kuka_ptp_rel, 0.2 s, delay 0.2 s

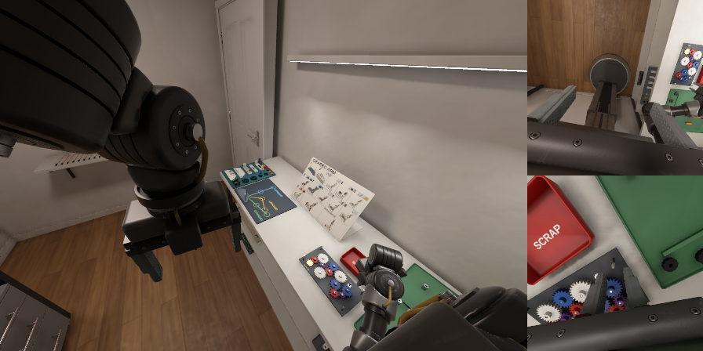R joints 2 -4 58 113 -11 -111 55, 270 -504 64, 1 0 -100, -98 21 -1, 26. L joints 141 4 -93 119 -60 43 -144, 317 -1 537, 0 0 -100, 0 -100 0, 110. Torso joints 936. Base. Head -23 34. Camera 132 -34 800, 76 -32 -57, -39 -92 0

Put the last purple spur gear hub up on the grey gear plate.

R: PTP_REL {A1 0.78, A2 3.69, A3 6.16, A4 -3.73, A5 1.06, A6 0.39, A7 -7.17}
